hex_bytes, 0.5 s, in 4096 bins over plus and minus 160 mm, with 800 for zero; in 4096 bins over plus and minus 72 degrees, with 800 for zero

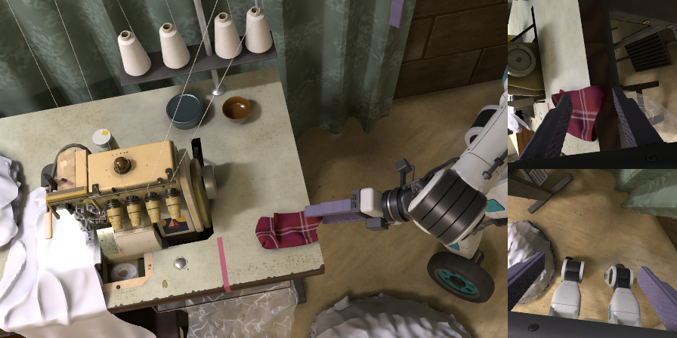R 257 935 892, 0 100 0, 58 0 81, 128. L 45 1164 503, -81 56 16, 58 81 9, 56. Camera 1174, -7 88 47, 100 8 0

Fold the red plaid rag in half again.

8018018008008008000008006F88108008008008F3
